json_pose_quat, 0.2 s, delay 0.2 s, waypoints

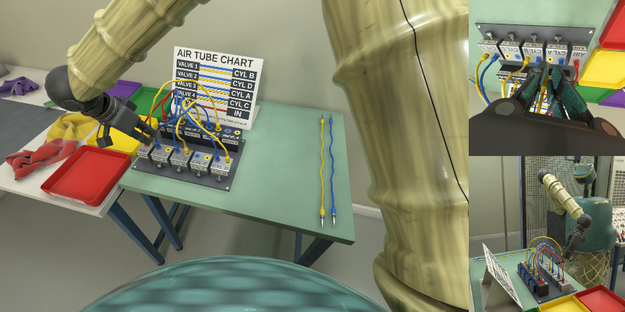R 585 270 1008, 39 -22 -90, 49 87 0, 12. Camera 128 2 1447, 65 1 -76, 2 -100 0
{"arm": {"position": [0.585, 0.270, 1.008], "rotation": [0.221, 0.246, 0.942, -0.059], "gripper": 0.012}}

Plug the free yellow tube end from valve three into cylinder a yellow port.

{"arm": {"position": [0.609, 0.262, 0.956], "rotation": [0.308, 0.237, 0.918, -0.081], "gripper": 0.000}}
